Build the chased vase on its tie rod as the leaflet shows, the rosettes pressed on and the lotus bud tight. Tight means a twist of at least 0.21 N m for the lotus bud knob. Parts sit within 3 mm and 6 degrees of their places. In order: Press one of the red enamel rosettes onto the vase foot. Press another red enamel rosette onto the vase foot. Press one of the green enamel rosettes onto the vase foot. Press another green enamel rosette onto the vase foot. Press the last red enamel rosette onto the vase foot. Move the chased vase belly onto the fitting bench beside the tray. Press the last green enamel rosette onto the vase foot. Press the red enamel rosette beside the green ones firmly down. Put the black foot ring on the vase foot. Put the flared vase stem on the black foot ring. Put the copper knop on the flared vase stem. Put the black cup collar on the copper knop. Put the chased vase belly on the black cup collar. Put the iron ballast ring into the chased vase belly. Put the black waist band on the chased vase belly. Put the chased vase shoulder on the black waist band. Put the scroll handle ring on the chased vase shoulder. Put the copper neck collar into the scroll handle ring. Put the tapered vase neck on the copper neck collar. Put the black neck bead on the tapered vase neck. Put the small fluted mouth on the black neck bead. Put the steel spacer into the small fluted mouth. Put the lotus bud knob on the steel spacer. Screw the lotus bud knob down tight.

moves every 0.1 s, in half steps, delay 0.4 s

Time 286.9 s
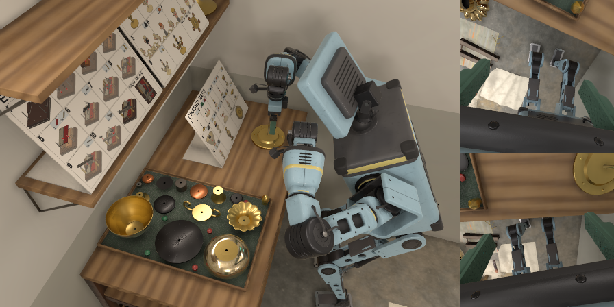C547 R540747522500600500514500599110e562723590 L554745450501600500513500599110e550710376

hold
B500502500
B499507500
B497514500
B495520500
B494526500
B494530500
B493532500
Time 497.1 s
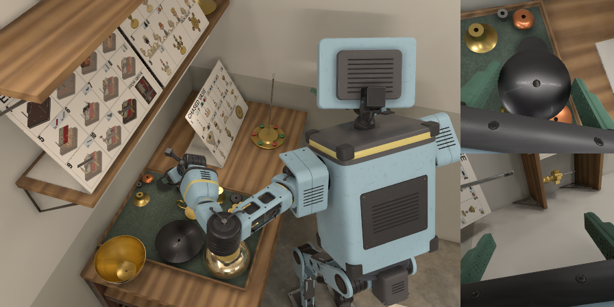C547 R587728567413466537531406487109e690802543 L447778489458579545574500568087e494729391

L562450552500520500500
L562450552500520500500
L561452551500520500500
L562452549500520500500
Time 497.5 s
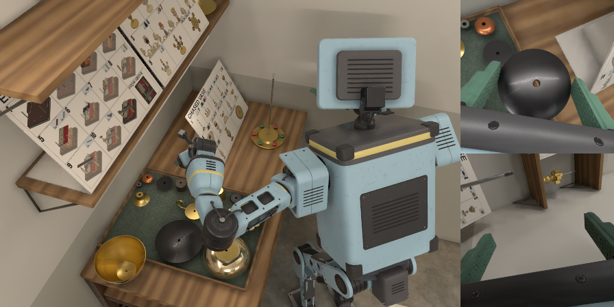C547 R587729567413466537531406487109e689802543 L460767500466579552584500555087e489730396

L562452549501520502500
L562450549502520499500
L562450549502520499500
L562452549500520500500
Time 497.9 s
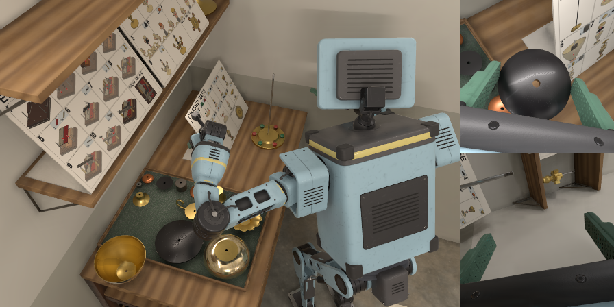C547 R587728567413466537531406487109e689802543 L473756511474579556591500542087e482732407

L564450548500518500500e474512603
L565450547500514500500
Re502498499 L567444545501512502500e489494611
L568442544500512500500
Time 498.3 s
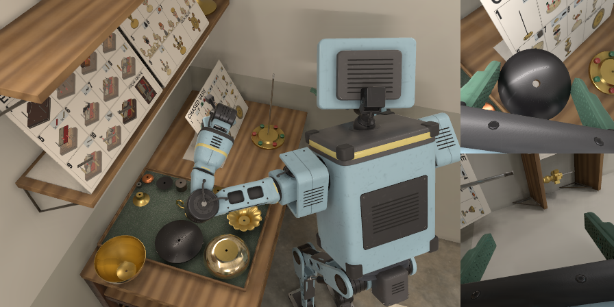C547 R587728567413466537531406487109e689802543 L487746522483578560596500528087e474737426

L567436540500510500500
L568438538500510500500
L570442540500510500500e522462595
L570446543502510499500e528448577
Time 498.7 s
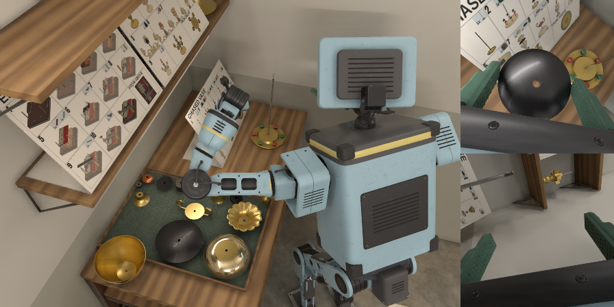C547 R587729567413466537531406487109e690801542 L499736531489579561598500518087e471737444

L569452546503510500500e527444558
L565460547501510502500e531444550
L561472551500510500500
L556484555502508499500
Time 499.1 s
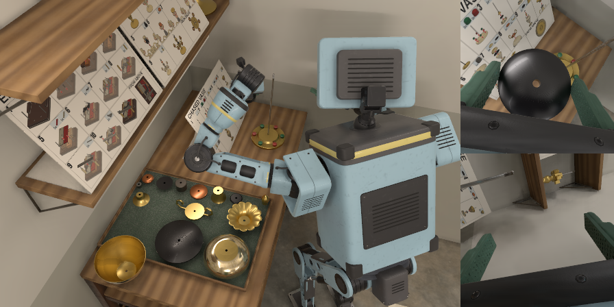C547 R587728567413466537531406487109e690801542 L516721541494579561600500509087e476727471

L553494563
L548500567500498500500
L544506565500496500500
L535506557
